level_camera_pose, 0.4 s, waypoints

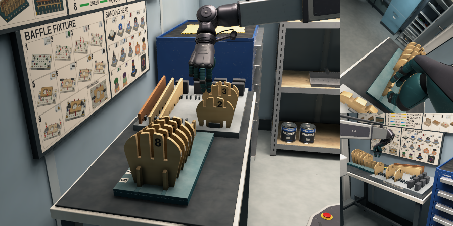R 106 341 1101, -1 100 0, -23 0 -97, 19, tips 15 30 122, 24 64 123, 6 65 123, -8 32 78, -18 32 70. Base. Camera 518, -1 36 93, 100 4 0
R527585525499600500477500403019t500500500i500500500m500500500r500500500l500500500 B500500500

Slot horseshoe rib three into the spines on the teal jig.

R546589560500600500474500403020t500499500i500501500l501500500
